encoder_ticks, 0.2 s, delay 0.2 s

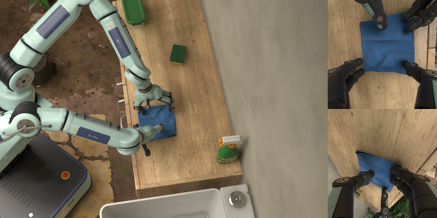R joints -59 91 -47 51 -84 -69 -28, 550 425 859, -8 55 -83, -59 -70 -41, 39, tips 0 -32 177, 15 29 178, -15 31 178. L joints 80 42 62 116 -101 56 59, 505 530 860, 24 10 -97, -70 -67 -24, 100, tips 0 63 176, 15 -60 178, -15 -60 178. Torso joints 527. Camera 1002 -119 2509, -25 36 -90, 81 59 1
1372,3084,1516,2632,1096,1264,1730,39,0,-32,177,15,29,178,-15,31,178,2959,2528,2748,3363,899,2685,2714,100,0,63,176,15,-60,178,-15,-60,178,527

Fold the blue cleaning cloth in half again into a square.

1374,3087,1517,2631,1098,1267,1726,42,0,-31,177,15,35,180,-15,31,179,2975,2523,2749,3373,898,2674,2713,102,0,64,176,15,-61,178,-15,-61,178,526
